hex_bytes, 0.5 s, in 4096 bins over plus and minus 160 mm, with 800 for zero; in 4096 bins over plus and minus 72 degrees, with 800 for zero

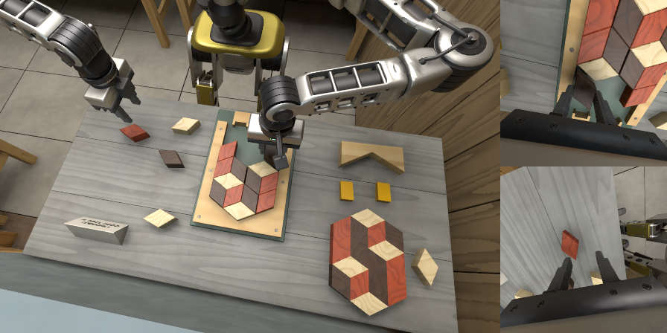R -313 551 361, 0 100 0, 24 0 97, 44. L 41 577 257, 0 100 0, -99 0 17, 37. Base. Camera 641, -2 94 35, 100 2 0

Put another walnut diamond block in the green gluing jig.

8C76C08E67F97FFA4298B84C7C38E1800800800BFF800800800
